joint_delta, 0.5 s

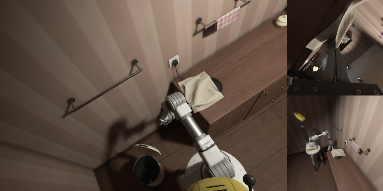R joints 4 67 14 102 94 -97 46, 446 -179 850, -7 -99 -12, 55 -14 82, 2. Torso joints 274. Camera -9 171 1973, 55 -8 -83, -48 -85 -23

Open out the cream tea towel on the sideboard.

R494499504537511499527498
